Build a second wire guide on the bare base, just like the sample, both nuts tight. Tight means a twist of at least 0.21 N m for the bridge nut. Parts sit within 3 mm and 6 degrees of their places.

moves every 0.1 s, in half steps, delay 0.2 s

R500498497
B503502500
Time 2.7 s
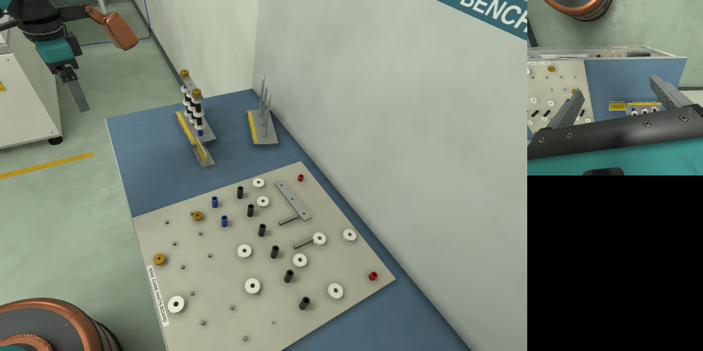C549 R406597381500600500435500576110

B510508500
B519517500
B528525500
B536531500
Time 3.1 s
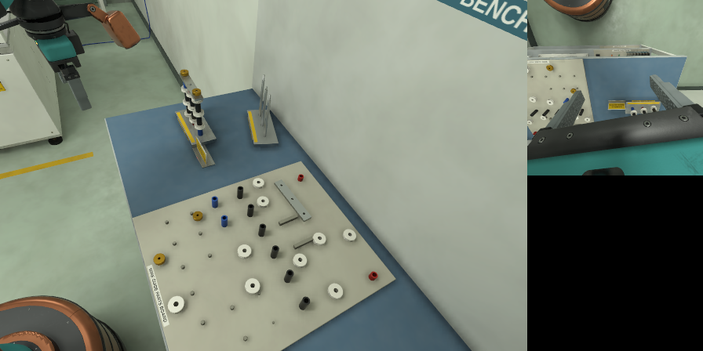C549 R407597384500600500435500576110

B543537501
B547541501
B549542501
B549542500
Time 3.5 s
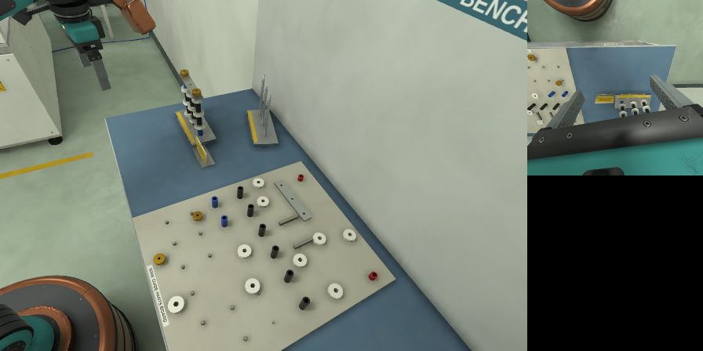C549 R411597409500600500435500576110

B548541500
B544538500
B538532501
B530526501
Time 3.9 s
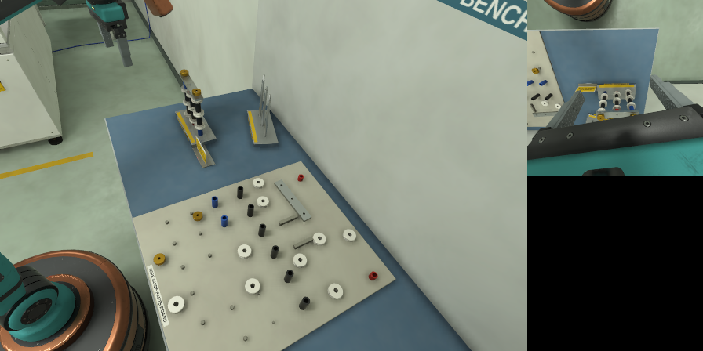C549 R414597433500600500435500576110

B521518500
R498496496 B511510500
hold
hold
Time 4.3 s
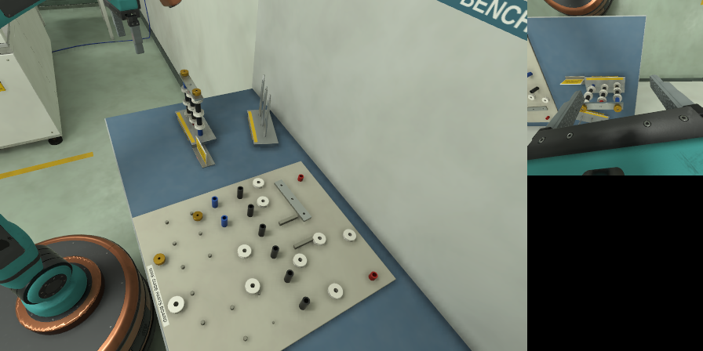C549 R416597448500600500435500576110

hold
hold
E501501
E513509
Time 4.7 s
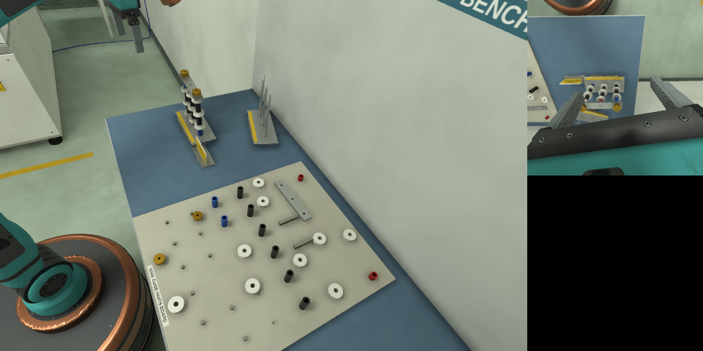C549 R416597448500600500435500576110

R498496496 E536525
E565547
E596568
R500498497 E623588
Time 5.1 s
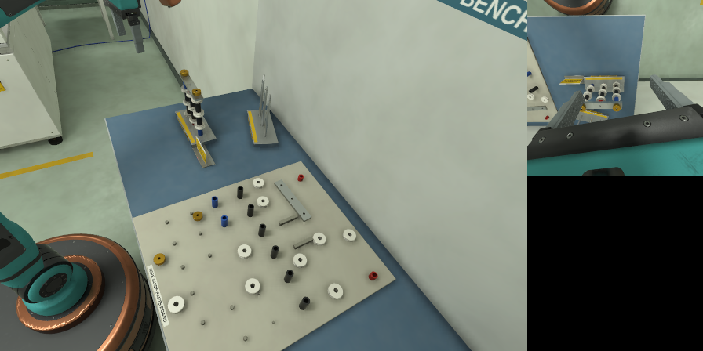C549 R416597448500600500435500576110

E645603
E659614
E667619
E666618
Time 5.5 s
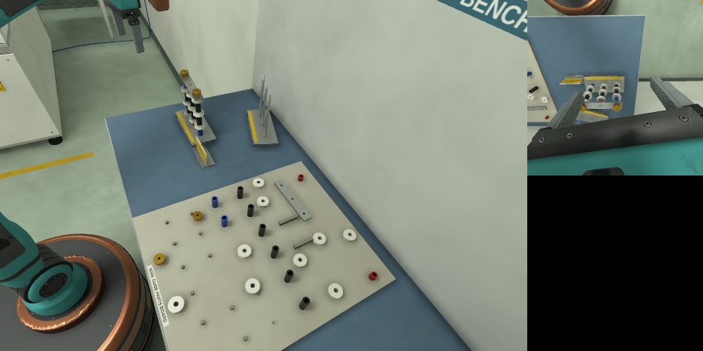C549 R416597448500600500435500576110

E657612
E641600
E618584
E589564
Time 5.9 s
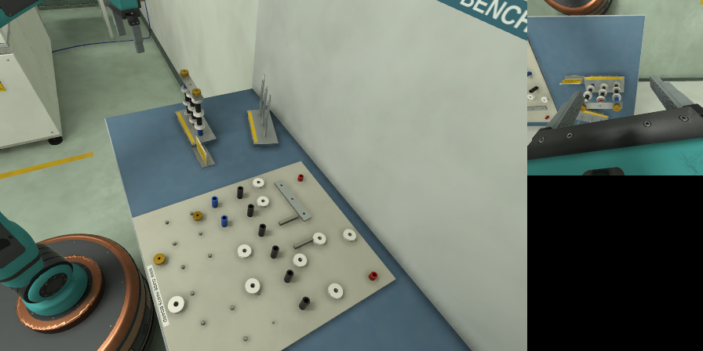C549 R416597448500600500435500576110

E556540
hold
hold
hold
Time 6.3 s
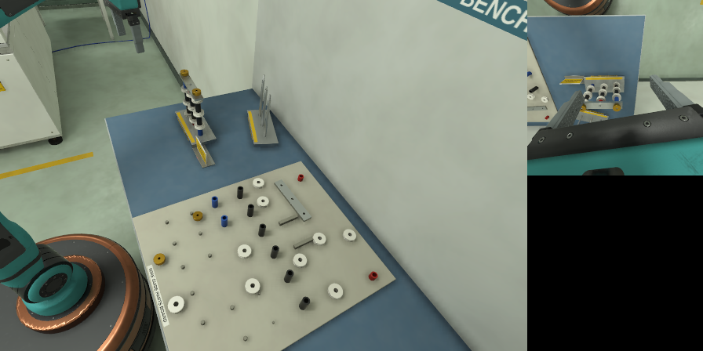C549 R416597448500600500435500576110

hold
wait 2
R511502493501502498500
R523508488503504497493
R552520479505506494500
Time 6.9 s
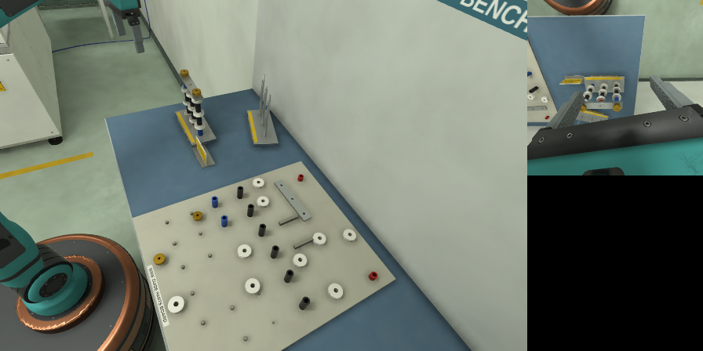C549 R416597448500600500435500576110

R577530467508508491494
R604540459510512487500
R619548451511514485493
R628550448511516484500
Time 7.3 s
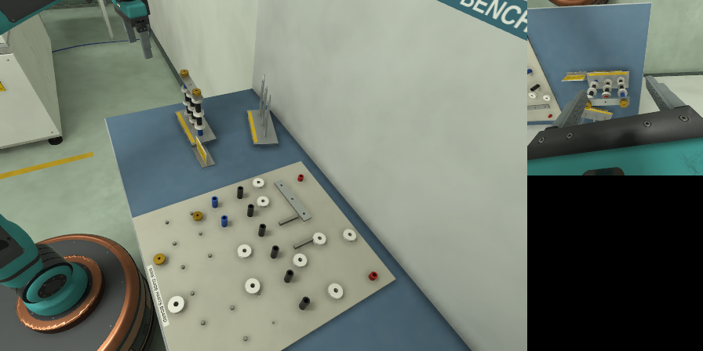C549 R425601445503600503438500578097

R632552447510514482494
R633552448509516482500
R632552447510516481493
R632554447509516483500
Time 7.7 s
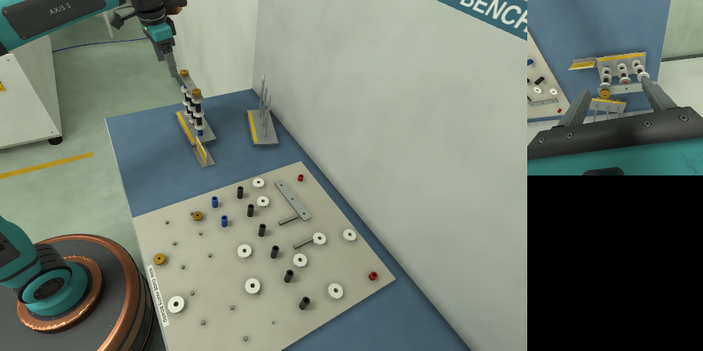C549 R447610437513599509445500584084

R633552448510514481494
R632554447508514480500
R633552448509516480493
R632552447508516481500
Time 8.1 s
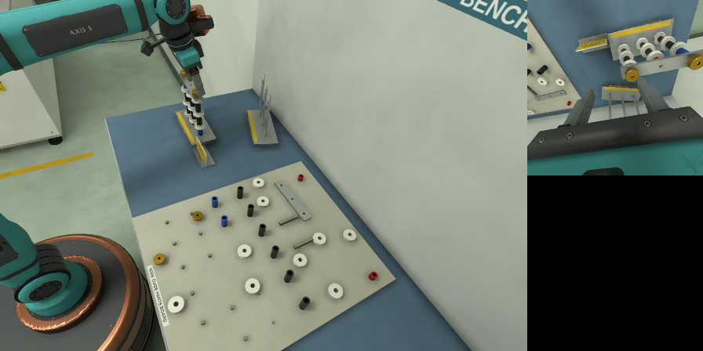C549 R466617430521597512451499587071

R633552446508516481494
R634552446508516479500
R632552446508516479493
R631550446507516480500
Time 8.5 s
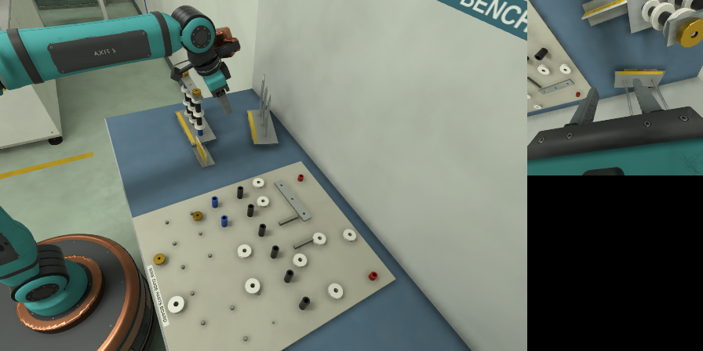C549 R487626422531594514459499591058

R631550447505516480494
R633550445505516480500
R633552447505516480493
R633552446505516480500
